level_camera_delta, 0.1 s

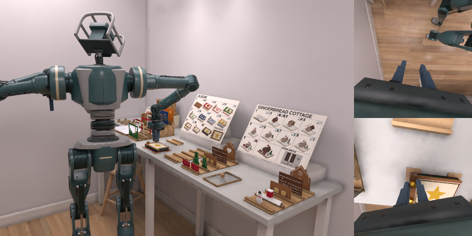R -127 530 1875, 0 100 0, 82 0 -57, 18. L -755 312 1744, 1 100 -1, 41 -1 -91, 36. Base. Camera 574, 1 20 98, 100 -3 0

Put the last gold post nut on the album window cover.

R500501500500515500497 L500500500500500500500 B500500500
